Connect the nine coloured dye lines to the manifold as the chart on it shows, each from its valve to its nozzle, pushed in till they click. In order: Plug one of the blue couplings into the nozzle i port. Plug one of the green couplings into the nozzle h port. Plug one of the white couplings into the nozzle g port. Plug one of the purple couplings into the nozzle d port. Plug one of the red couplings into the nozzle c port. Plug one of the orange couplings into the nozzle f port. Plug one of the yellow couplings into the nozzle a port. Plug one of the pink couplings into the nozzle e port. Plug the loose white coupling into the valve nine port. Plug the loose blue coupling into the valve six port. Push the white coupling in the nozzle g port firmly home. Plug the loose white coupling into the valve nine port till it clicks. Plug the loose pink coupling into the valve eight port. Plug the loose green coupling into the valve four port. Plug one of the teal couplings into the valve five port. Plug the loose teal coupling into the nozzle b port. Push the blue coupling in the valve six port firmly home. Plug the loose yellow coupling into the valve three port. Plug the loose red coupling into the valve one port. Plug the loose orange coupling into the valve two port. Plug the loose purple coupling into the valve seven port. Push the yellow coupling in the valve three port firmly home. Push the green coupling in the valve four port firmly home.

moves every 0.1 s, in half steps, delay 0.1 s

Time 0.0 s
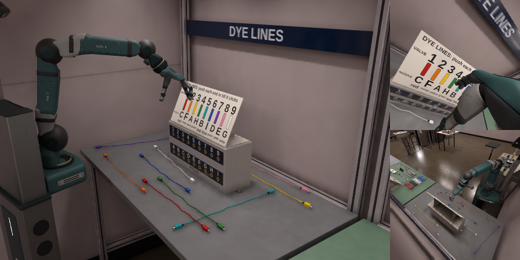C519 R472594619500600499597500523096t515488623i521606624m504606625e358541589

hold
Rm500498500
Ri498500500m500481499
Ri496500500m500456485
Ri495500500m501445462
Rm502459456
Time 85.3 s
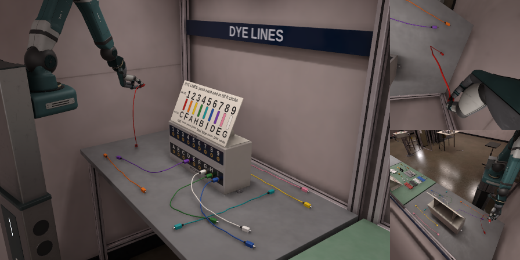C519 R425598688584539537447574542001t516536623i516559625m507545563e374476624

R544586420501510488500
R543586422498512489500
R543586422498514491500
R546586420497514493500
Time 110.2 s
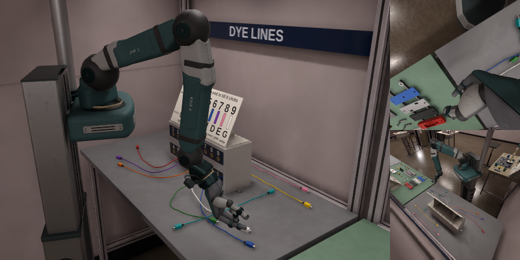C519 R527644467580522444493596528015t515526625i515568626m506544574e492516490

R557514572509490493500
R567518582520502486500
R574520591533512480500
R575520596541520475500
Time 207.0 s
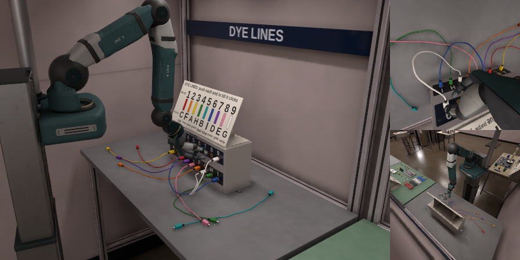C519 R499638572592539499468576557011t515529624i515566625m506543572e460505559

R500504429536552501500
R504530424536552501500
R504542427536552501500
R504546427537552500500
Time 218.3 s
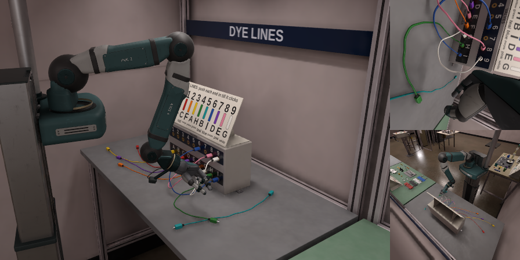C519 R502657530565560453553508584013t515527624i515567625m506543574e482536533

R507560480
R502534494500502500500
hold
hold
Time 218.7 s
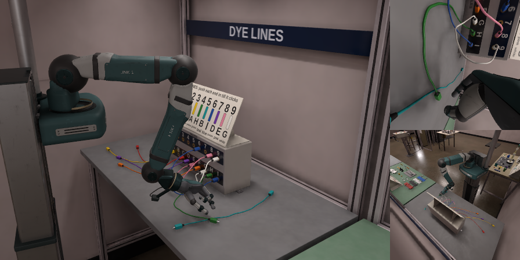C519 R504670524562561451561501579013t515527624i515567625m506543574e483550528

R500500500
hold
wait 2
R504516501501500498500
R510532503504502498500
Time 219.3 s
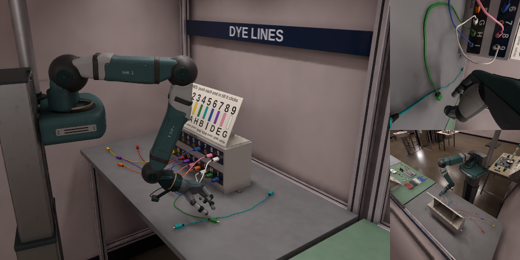C519 R504670524562561451561502579013t515527624i515567625m506543574e483550528

R509536502504502498500
R504530501t500504500i500496500
R500522500
R499514502
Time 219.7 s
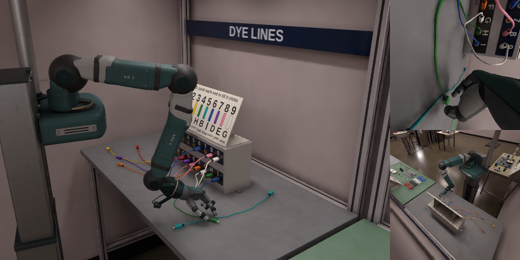C519 R506677524562562451562499578013t515527624i515567625m506543574e483557528

R502508501t500503500i500496500
Rt500503500i500496500
Ri500496500
Rt500503500i501496500
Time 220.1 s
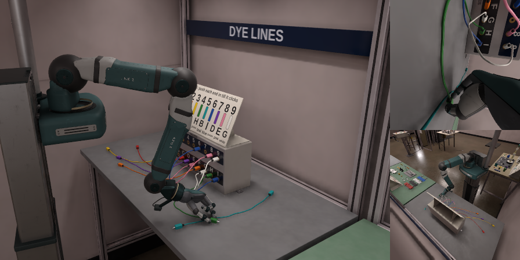C519 R506679524562562452562499578006t515532624i515561625m506543574e483559528

Rt500499500i500499500
Rt501510497i502490496m500500499
Rt502521492i503480491m500500497
Rt503528488i505474487
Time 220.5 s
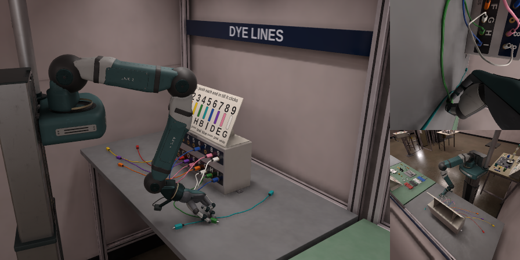C519 R506679524562562452562499578003t515533624i516559625m506544574e483559528

Ri505476488m500500497
R497484500m500500497
R496460502i505475488m500500497
R483440511499496502500m500500497
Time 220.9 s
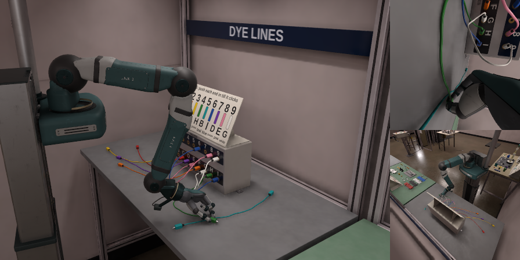C519 R505678524562562452562499578001t516535623i516558624m506544570e483558528

R461428525498490506500
R444426539493484518500m500500497
R432432547487478531500
R430444548483474538500
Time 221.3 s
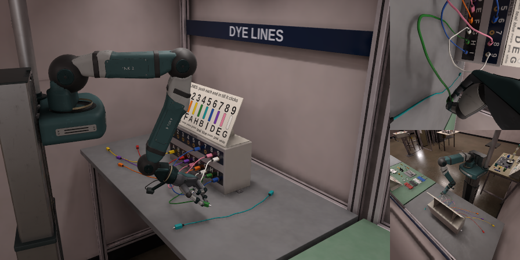C519 R498663530561565454556505583001t516535623i516558624m506544567e482542533

R436454548481472541500m500500497
R445464550481470541500
R449468554479468540500
R449468567480462536500
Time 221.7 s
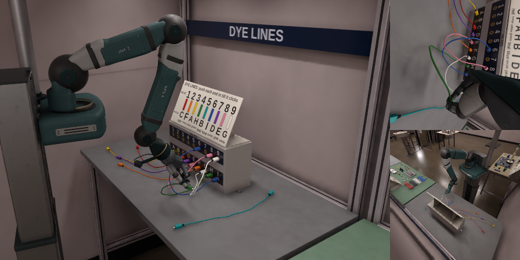C519 R483653540550575457532530590001t516535623i516558624m506544564e474518544

R450468581480456530500
R453470593483452520500
R456474604489450507500
R462478610501452493500
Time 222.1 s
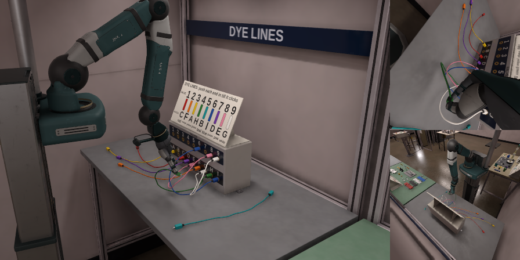C519 R473646556548578461495547588001t516535623i516558624m507544563e459502557

R468480612511454481500
R475482613518456473500
R481486612524460468500
R487488615524464468500
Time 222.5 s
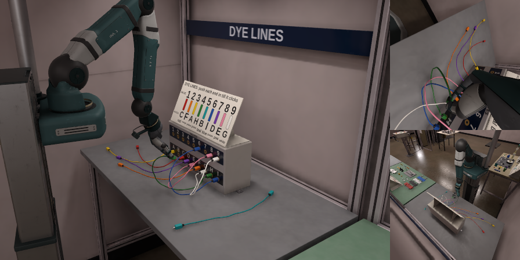C519 R467641580568572484471546584001t516535623i516558624m507544563e447500570

R488490616522466471500
R498496614515472479500
R509504610508480488500
R521518583504490495500
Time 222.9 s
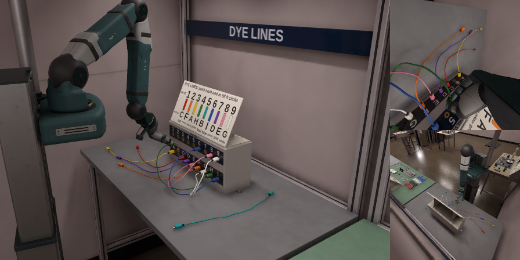C519 R467639606581557512459540582001t516535623i516558624m507544563e440506581

R531530550503498497500
R528530523501502498500
R518520510
R509510502500502500500
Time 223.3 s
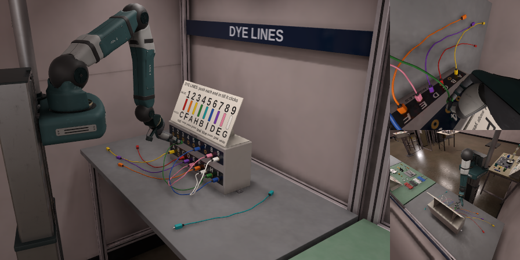C519 R473644618582555516458540581001t516535623i516558624m507544563e441512584

hold
R500500500
hold
hold
R506500505496496499500
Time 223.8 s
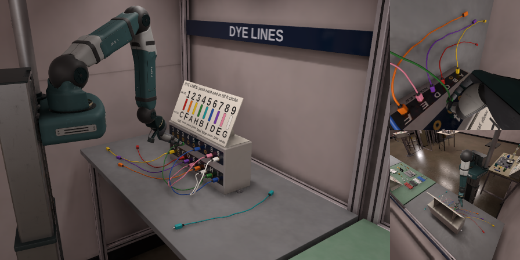C519 R474645618582555515458540582001t516535623i516558624m507544563e441514585

R514498509491492495500
R515498507
R510500506
R509500505500502500500
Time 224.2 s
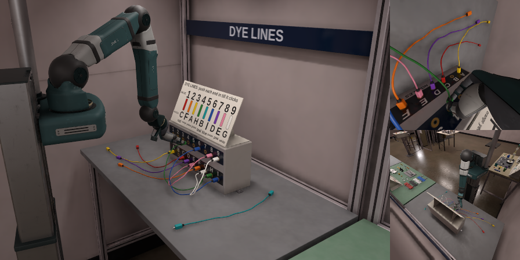C519 R477645620583553516457544578001t516535623i516558624m507544563e442513584

R510498506
R512498508
R514498509
R512498508
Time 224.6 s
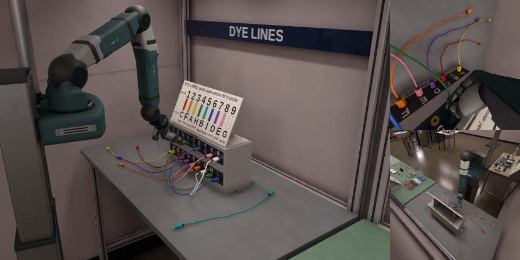C519 R478645621583554515457545579001t516535623i516558624m507544563e442513584

hold
hold
R512500508t503528487i506472486m500501499
R516500509500502500500t503530486i506470485
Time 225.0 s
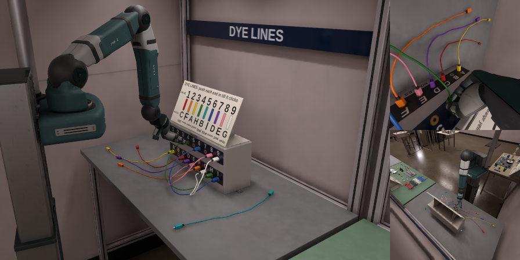C519 R478644621583554515457545579001t516535623i516558624m507544563e442513584

R519498508t503530485i506470484
R521498510
R522500511
R524500512
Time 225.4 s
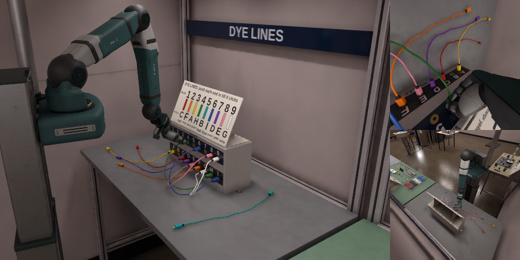C519 R479644622583554514458545579001t517536623i517558625m507545562e442513583

R519500508503502500500
hold
hold
R512498505t501523491i504476489
